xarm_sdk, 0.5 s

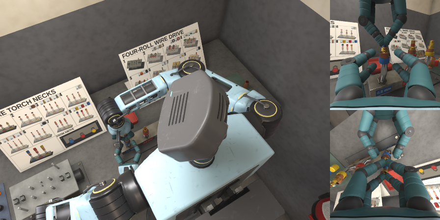R 366 120 164, 4 -9 -100, 41 91 -6, 0, tips 18 -4 130, 19 6 130, -19 4 131, -19 -5 131. L 340 130 116, 90 -38 22, -39 -92 0, 38, tips 19 27 131, 19 -27 131, -19 -27 131, -19 27 131. Base. Camera -88 165 1079, 45 -23 -86, -49 -87 -2
right.set_servo_cartesian([365.9, 120.4, 163.6, -176.3, 4.0, 155.9])
right.set_gripper_position(0)
right.move_thumb(18.5, -4.1, 130.1)
right.move_index(18.6, 6.3, 130.5)
right.move_middle(-18.6, 4.5, 130.9)
right.move_ring(-18.6, -4.6, 131.2)
left.set_servo_cartesian([340.1, 129.9, 116.4, 0.3, -77.3, 156.8])
left.set_gripper_position(287)
left.move_thumb(18.6, 26.7, 131.4)
left.move_index(18.6, -27.2, 131.0)
left.move_middle(-18.6, -27.2, 131.0)
left.move_ring(-18.6, 26.6, 131.3)
base.move(0.0, 0.0, 0.0)

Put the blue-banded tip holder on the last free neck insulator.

right.set_servo_cartesian([365.9, 120.5, 163.6, -176.3, 4.0, 155.9])
right.move_thumb(18.5, 9.0, 123.0)
right.move_index(18.6, -14.2, 118.9)
right.move_middle(-18.6, -18.0, 118.0)
right.move_ring(-18.6, 18.3, 117.3)
left.set_servo_cartesian([353.5, 124.7, 116.9, 0.2, -77.4, 156.9])
left.set_gripper_position(289)
left.move_thumb(18.6, 27.0, 131.6)
left.move_index(18.6, -26.7, 131.4)
left.move_middle(-18.6, -26.7, 131.4)
left.move_ring(-18.6, 26.8, 131.4)
base.move(0.0, -0.1, 0.0)
